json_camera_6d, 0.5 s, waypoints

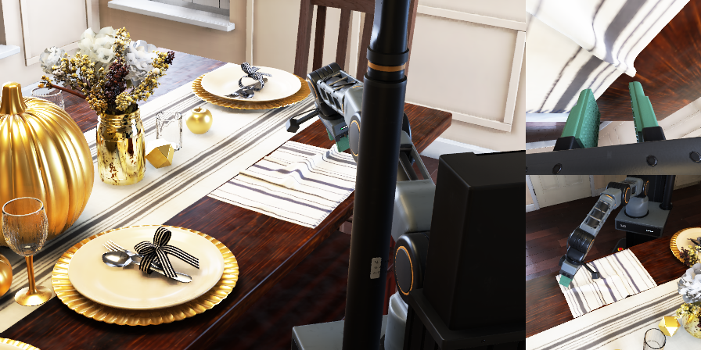R 181 -84 2034, 22 61 76, -39 -66 65, 34. Camera 1620, 3 -90 -44
{"arm": {"position": [0.181, -0.084, 2.034], "rotation": [-0.894, 0.438, -0.094, -0.389, -0.656, 0.647], "gripper": 0.034}}

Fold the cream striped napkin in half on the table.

{"arm": {"position": [0.207, -0.083, 2.018], "rotation": [-0.953, -0.121, 0.279, 0.284, -0.682, 0.674], "gripper": 0.034}}
